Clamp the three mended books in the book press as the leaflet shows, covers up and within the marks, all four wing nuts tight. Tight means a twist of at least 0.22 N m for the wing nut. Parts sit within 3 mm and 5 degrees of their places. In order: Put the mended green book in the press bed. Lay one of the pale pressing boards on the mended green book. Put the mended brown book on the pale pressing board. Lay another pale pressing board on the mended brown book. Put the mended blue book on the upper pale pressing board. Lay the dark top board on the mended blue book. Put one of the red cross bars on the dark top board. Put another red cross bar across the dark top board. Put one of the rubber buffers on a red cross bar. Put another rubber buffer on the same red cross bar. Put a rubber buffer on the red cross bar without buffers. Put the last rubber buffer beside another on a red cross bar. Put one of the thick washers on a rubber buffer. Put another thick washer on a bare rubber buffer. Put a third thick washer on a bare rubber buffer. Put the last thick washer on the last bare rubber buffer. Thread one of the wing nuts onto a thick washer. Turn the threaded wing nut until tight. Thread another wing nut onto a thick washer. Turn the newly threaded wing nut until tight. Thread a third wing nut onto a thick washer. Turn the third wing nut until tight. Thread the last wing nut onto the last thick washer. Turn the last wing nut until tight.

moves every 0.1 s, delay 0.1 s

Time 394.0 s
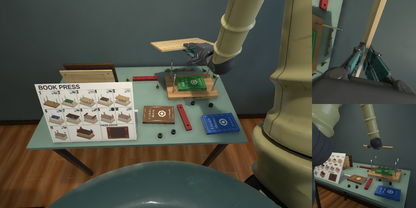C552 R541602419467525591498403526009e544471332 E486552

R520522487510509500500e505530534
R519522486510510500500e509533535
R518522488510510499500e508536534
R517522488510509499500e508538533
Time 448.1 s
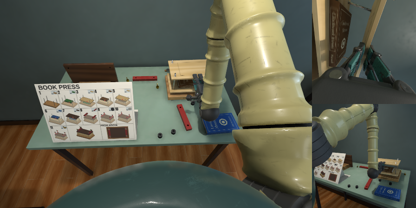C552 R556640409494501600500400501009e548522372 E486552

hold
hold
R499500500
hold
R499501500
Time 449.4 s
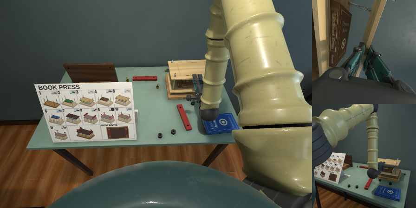C552 R556641409494500600500400501009e548523372 E486552

R500502499
R500502499
hold
hold
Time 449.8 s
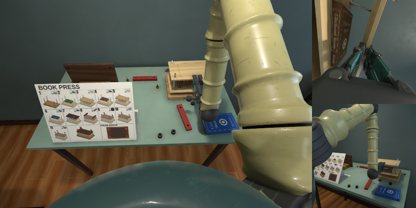C552 R556642408494500600500400500009e548524372 E486552

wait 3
R500500499
hold
hold
R500499500
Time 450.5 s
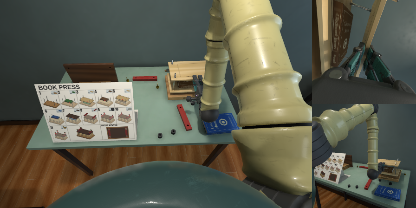C552 R556642408494500600500400500009e548524372 E486552

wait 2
R499501500
R499503500
R499503501
R500503501
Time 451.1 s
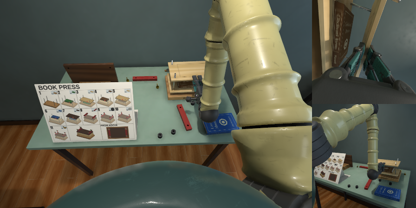C552 R556643408494500600500400501009e548525373 E486552

R500503499
R500503499
R499502499
Re503502501
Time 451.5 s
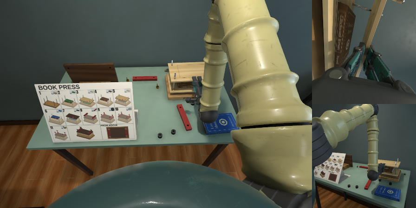C552 R556645409494500600500400500009e547527373 E486552

hold
R500499500
hold
hold
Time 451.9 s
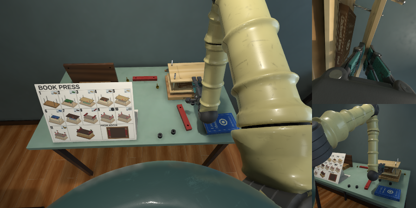C552 R556645409494500600500400500009e548527373 E486552

R500502499
R500505499501500499500
R500506500
R499505501
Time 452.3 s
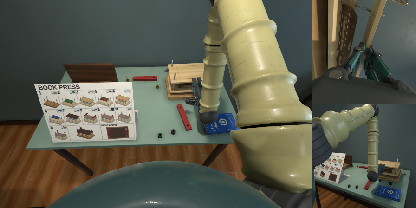C552 R556647408494501600499400500009e548529374 E486552

R499505500
R499505500
R499506500
R500505499
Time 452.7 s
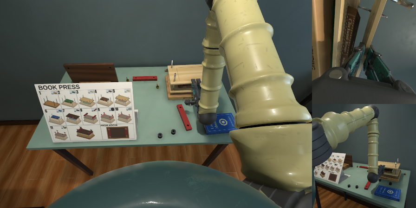C552 R556650409494500600499400500009e547532375 E486552

R500502499
hold
R499499500
hold
hold
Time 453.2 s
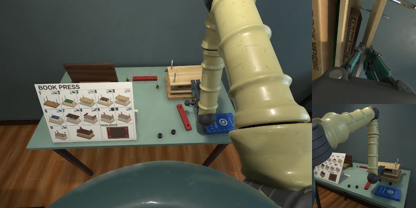C552 R556651409494500600499400500009e547534376 E486552

hold
R500501499
R500503499
R500504500
R499505500
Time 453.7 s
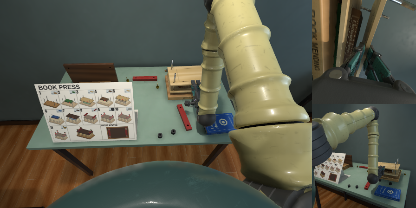C552 R556652409494500600499400500009e547535376 E486552

R499507499500500501500
R500508499
R501506500
R501504500e504505502
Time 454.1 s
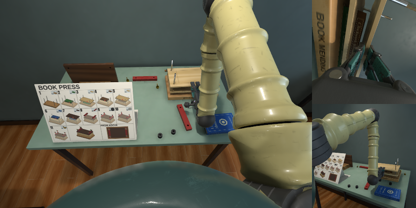C552 R556655408494501600500400501009e548538377 E486552

R500503499e504504502
R500503499
hold
hold
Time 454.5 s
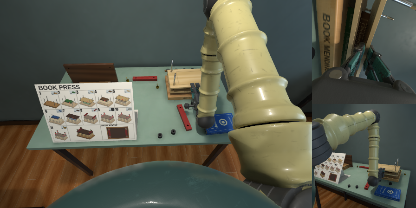C552 R556658409494501600500400501009e548540378 E486552

hold
R500499500500500500515
R500499500500500500513
hold
